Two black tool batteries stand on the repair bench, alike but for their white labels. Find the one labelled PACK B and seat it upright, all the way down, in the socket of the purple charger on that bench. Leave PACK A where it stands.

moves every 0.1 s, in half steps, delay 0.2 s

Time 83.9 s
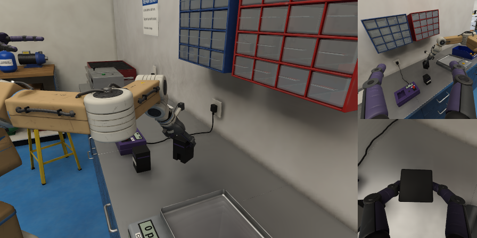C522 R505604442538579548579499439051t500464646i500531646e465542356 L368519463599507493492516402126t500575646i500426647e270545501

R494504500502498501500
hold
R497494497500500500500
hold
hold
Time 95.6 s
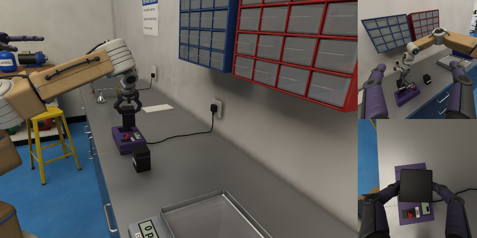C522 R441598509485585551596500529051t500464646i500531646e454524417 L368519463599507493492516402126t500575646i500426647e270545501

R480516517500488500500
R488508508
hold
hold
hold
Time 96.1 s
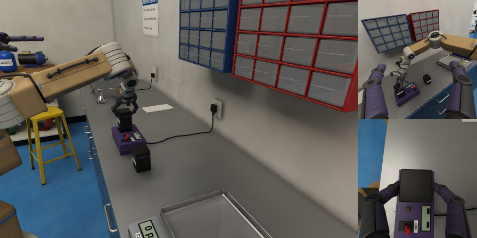C522 R436603515478585548591500542051t500464646i500531646e449527425 L368519463599507493492516402126t500575646i500426647e271544501

hold
hold
hold
R498494496
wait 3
R497502497
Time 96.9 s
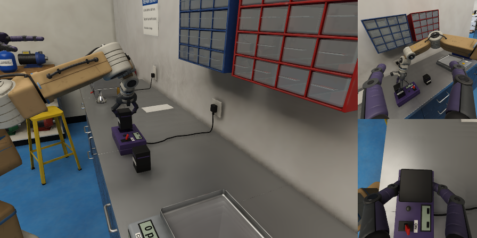C522 R436603515478585548591500541051t500464646i500531646e449527425 L368519463599507493492516402126t500575646i500426647e270545501

R497508497500502500500
R497512497
R495514496
R497516497
R497516497
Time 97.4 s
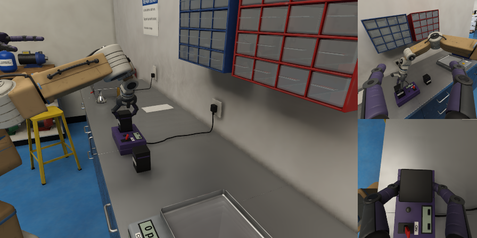C522 R436606515479585548591500541051t500464646i500531646e449529426 L368519463599507493492516402126t500575646i500426647e270545501

R497516497
R498516496
R498512496
R498506496
R497500497
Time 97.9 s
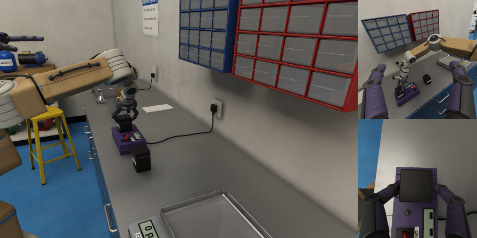C522 R436612515478585548591500541051t500464646i500531646e449532426 L368519463599507493492516402126t500575646i500426647e270545501

hold
hold
Rt500527492i500461484
R497494497t500509498i500486497
R498492496t500499500i500501500
R498486496t500497500i500503500
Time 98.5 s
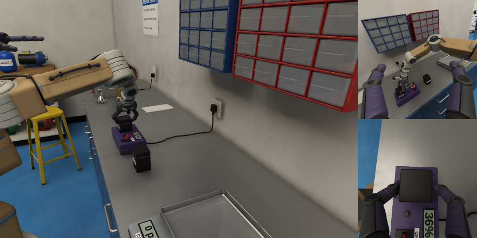C522 R436613514479585548591500541051t500463646i500531646e449533426 L368519463599507493492516402126t500575646i500426647e270545501

R501472490t500496500i500504500
R504458480t500484500i500519500
R511442470t500478500i500526500
R514430459t500485500i500520500
R517430453i500510499
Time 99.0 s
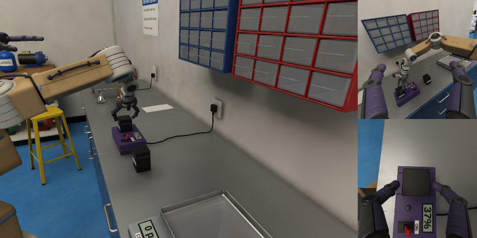C522 R437606512479585548591500541075t500451646i500543647e451529424 L368519463599507493492516402126t500575646i500426647e270545501

R517440456
R512454465t500501500
R507468474
R503482484
hold
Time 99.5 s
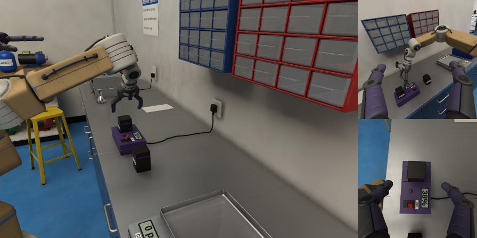C522 R442591502479585549591500540100t500441646i500558647e455520412 L368519463599507493491516402126t500575646i500426647e270545501

hold
hold
hold
hold
hold
hold
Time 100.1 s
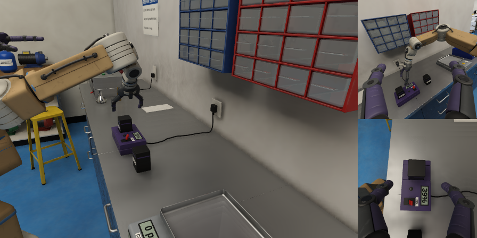C522 R442590501479585548591500540100t500442646i500558646e456519411 L368519463599507493492516402126t500575646i500426647e270545501

hold
hold
hold
hold
hold
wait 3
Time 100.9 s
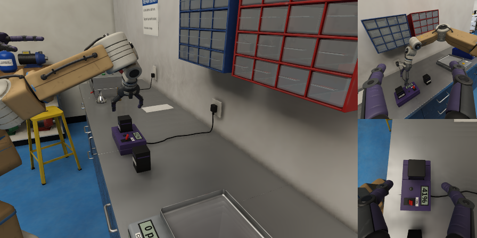C522 R442590501478585548591500541100t500442646i500558646e456519411 L368519463599507493492516402126t500575646i500426647e270545501

hold
hold
hold
hold
hold
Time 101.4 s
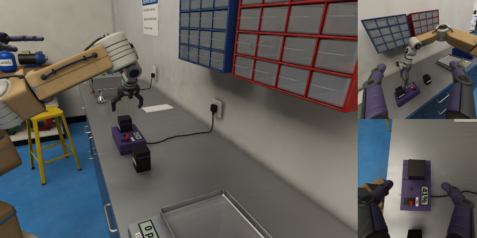C522 R442590501478585548591500541100t500442646i500558646e456519411 L368519463599507493492516402126t500575646i500426647e270545501

done
